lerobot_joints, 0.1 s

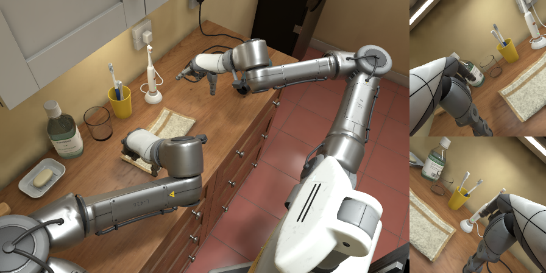R joints 15 100 -7 137 64 -48 48, 555 -369 151, 28 3 -96, 92 26 27, 73, tips 9 -9 133, 16 112 134, 7 47 80, -11 43 71. L joints 108 37 -85 135 55 -96 118, 522 -59 150, 27 2 -96, -96 8 -27, 73, tips 9 10 133, 16 -111 135, 7 -47 80, -11 -43 72. Torso joints 582. Camera 155 263 877, 29 -53 -80, -83 -55 6
{"right_j1.pos": 15.5, "right_j2.pos": 99.9, "right_j3.pos": -6.8, "right_j4.pos": 136.6, "right_j5.pos": 63.7, "right_j6.pos": -48.3, "right_j7.pos": 48.4, "right_grip.pos": 70, "right_thumb_x.pos": 8.8, "right_thumb_y.pos": -9.5, "right_thumb_z.pos": 133.2, "right_index_x.pos": 16.0, "right_index_y.pos": 111.9, "right_index_z.pos": 134.3, "right_middle_x.pos": 7.0, "right_middle_y.pos": 46.8, "right_middle_z.pos": 80.2, "right_ring_x.pos": -10.7, "right_ring_y.pos": 43.3, "right_ring_z.pos": 71.2, "left_j1.pos": 107.9, "left_j2.pos": 37.0, "left_j3.pos": -84.7, "left_j4.pos": 135.2, "left_j5.pos": 55.4, "left_j6.pos": -96.4, "left_j7.pos": 117.7, "left_grip.pos": 70, "left_thumb_x.pos": 8.8, "left_thumb_y.pos": 9.9, "left_thumb_z.pos": 133.0, "left_index_x.pos": 15.9, "left_index_y.pos": -111.1, "left_index_z.pos": 134.6, "left_middle_x.pos": 6.9, "left_middle_y.pos": -47.4, "left_middle_z.pos": 79.9, "left_ring_x.pos": -11.1, "left_ring_y.pos": -43.2, "left_ring_z.pos": 71.7, "t1.pos": 581.8}

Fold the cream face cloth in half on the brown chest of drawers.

{"right_j1.pos": 14.5, "right_j2.pos": 100.3, "right_j3.pos": -6.0, "right_j4.pos": 136.7, "right_j5.pos": 63.8, "right_j6.pos": -48.0, "right_j7.pos": 48.6, "right_grip.pos": 70, "right_thumb_x.pos": 8.3, "right_thumb_y.pos": -10.1, "right_thumb_z.pos": 133.3, "right_index_x.pos": 16.0, "right_index_y.pos": 112.5, "right_index_z.pos": 134.5, "right_middle_x.pos": 7.0, "right_middle_y.pos": 46.9, "right_middle_z.pos": 79.9, "right_ring_x.pos": -10.7, "right_ring_y.pos": 43.5, "right_ring_z.pos": 71.1, "left_j1.pos": 108.0, "left_j2.pos": 37.0, "left_j3.pos": -84.7, "left_j4.pos": 135.2, "left_j5.pos": 55.4, "left_j6.pos": -96.5, "left_j7.pos": 117.7, "left_grip.pos": 70, "left_thumb_x.pos": 8.3, "left_thumb_y.pos": 10.1, "left_thumb_z.pos": 132.9, "left_index_x.pos": 16.0, "left_index_y.pos": -112.1, "left_index_z.pos": 134.5, "left_middle_x.pos": 6.9, "left_middle_y.pos": -47.0, "left_middle_z.pos": 79.2, "left_ring_x.pos": -11.2, "left_ring_y.pos": -43.4, "left_ring_z.pos": 71.1, "t1.pos": 581.8}
